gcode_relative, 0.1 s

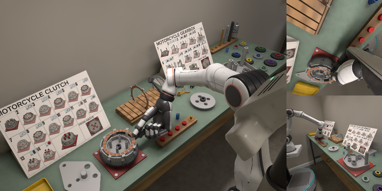R 486 236 944, -34 91 -25, -9 -29 -95, 0, tips 21 57 176, 24 74 178, 9 64 89, -15 61 80, -31 60 72. Base. Camera -196 434 1727, 74 -25 -63, -33 -95 -1

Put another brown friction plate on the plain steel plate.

G91 G1 X0.2 Y0.8 Z-0.2 A-0.7 B-0.3 C0.5 S0.4
